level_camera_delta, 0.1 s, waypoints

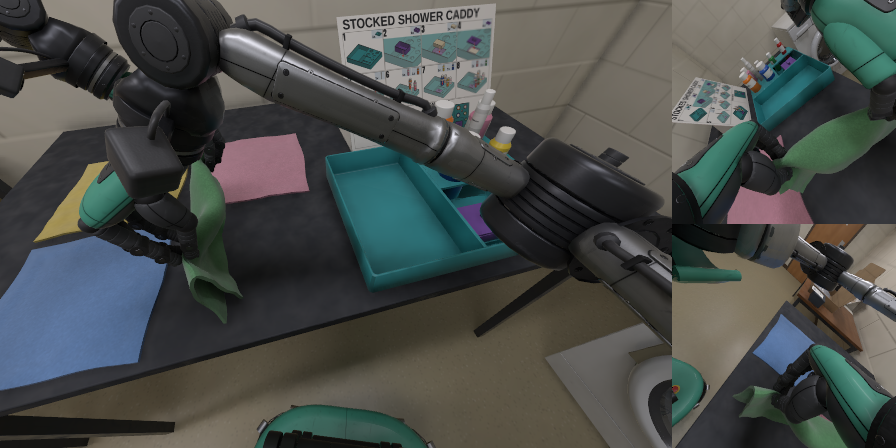R -196 237 157, 0 100 0, -97 0 -26, 1, tips 16 30 124, 21 46 124, 8 46 125, -13 47 122, -27 49 110. L -224 240 332, 0 100 0, -98 0 -22, 3, tips 12 -37 123, 17 -54 125, 3 -55 127, -13 -48 122, -27 -49 109. Base. Head 6 37. Camera 387, -2 77 64, 100 2 0

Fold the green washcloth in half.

R498500500500500502499t503530488i498484492m497492495r500501500l500501500 L491498501500496500497t507471487i502519492m501512494r500499500 B500501500 E495499
